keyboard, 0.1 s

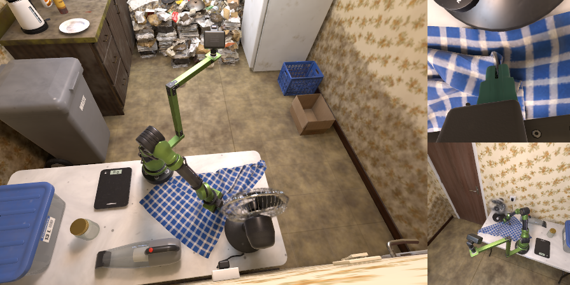R 59 1028 292, 36 93 -3, -48 16 -86, 2. Camera 1819, 2 84 55, 100 -3 0

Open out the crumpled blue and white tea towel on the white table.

> d1 r12 w17 k1 j1 x2
